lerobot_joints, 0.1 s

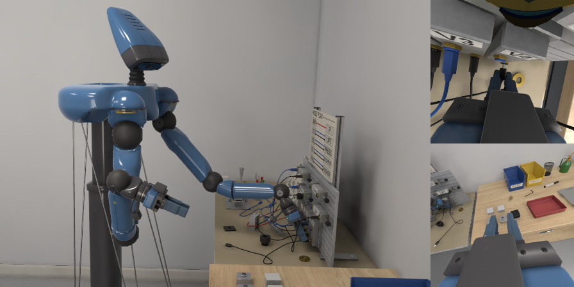R joints 72 9 138 70 -104 -32, 375 -468 347, 92 13 -37, 14 -99 0, 24. L joints -6 37 58 5 -65 21, 754 127 65, 49 -13 -86, 20 -95 26, 14. Torso joints 670. Base. Camera 724 -1717 785, -20 97 -17, 98 21 3
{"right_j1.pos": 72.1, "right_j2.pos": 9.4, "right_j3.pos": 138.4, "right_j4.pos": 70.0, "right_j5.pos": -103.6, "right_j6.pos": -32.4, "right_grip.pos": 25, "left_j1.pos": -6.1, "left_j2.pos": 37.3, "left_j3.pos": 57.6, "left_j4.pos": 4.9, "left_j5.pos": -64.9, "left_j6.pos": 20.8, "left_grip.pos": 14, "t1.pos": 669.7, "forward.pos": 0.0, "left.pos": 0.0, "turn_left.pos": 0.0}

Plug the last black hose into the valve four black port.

{"right_j1.pos": 71.9, "right_j2.pos": 9.5, "right_j3.pos": 138.3, "right_j4.pos": 69.9, "right_j5.pos": -103.5, "right_j6.pos": -32.5, "right_grip.pos": 25, "left_j1.pos": -5.9, "left_j2.pos": 38.0, "left_j3.pos": 56.4, "left_j4.pos": 4.9, "left_j5.pos": -63.8, "left_j6.pos": 20.5, "left_grip.pos": 0, "t1.pos": 669.7, "forward.pos": 0.2, "left.pos": 0.0, "turn_left.pos": 0.0}
